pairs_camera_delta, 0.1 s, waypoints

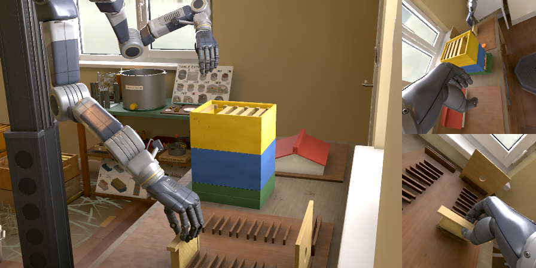R -35 218 1060, 9 94 32, 94 3 -35, 15, tips 15 31 124, 20 61 125, 4 61 125, -13 61 121, -27 58 109. L 5 -237 1708, 3 96 28, -14 -27 95, 33, tips 15 -23 125, 21 -71 125, 4 -71 125, -12 -71 121, -27 -73 109. Base. Camera 605, -2 -96 -28

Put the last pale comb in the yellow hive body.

R: position x=+0 y=-25 z=-8 rotation rx=+0.0 ry=+0.1 rz=+0.0 grip=-15 thumb thumb_x=+1 thumb_y=+14 thumb_z=-4 index index_x=+0 index_y=-9 index_z=-3 middle middle_x=+0 middle_y=-5 middle_z=-2 ring ring_x=+0 ring_y=-2 ring_z=+0 little little_x=+0 little_y=-1 little_z=+0 | L: position x=+0 y=+0 z=+1 rotation rx=+0.4 ry=+0.5 rz=+0.0 grip=+1 thumb thumb_x=+0 thumb_y=+0 thumb_z=+0 index index_x=+0 index_y=+0 index_z=-1 middle middle_x=+0 middle_y=+0 middle_z=+0 ring ring_x=+0 ring_y=+0 ring_z=+0 little little_x=+0 little_y=+0 little_z=+0 | base forward=+0 left=+0 turn_left=+0.0
